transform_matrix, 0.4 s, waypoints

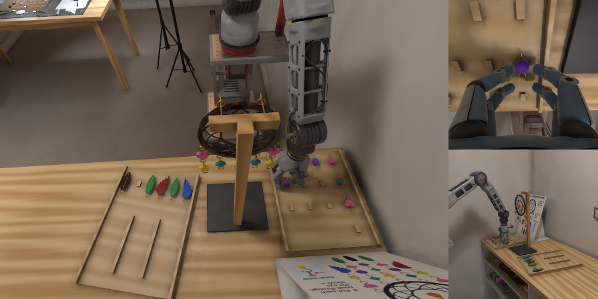R 802 117 845, 0 0 -100, 1 -100 0, 32, tips 18 -24 147, 18 24 147, -18 24 147, -18 -24 147. Base. Camera 1146 -105 1551, -56 1 -83, 6 100 -2
matrix: 1.000 0.006 0.002 0.802 0.006 -1.000 0.002 0.117 0.002 -0.002 -1.000 0.845; gripper: 0.032; thumb: 0.018 -0.024 0.147; index: 0.018 0.024 0.147; middle: -0.018 0.024 0.147; ring: -0.018 -0.024 0.147
base: 0.000 0.000 0.000

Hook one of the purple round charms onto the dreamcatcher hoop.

matrix: 1.000 0.006 0.003 0.803 0.006 -1.000 0.002 0.119 0.003 -0.002 -1.000 0.826; thumb: 0.018 -0.023 0.147; middle: -0.018 0.023 0.147; ring: -0.018 -0.023 0.147
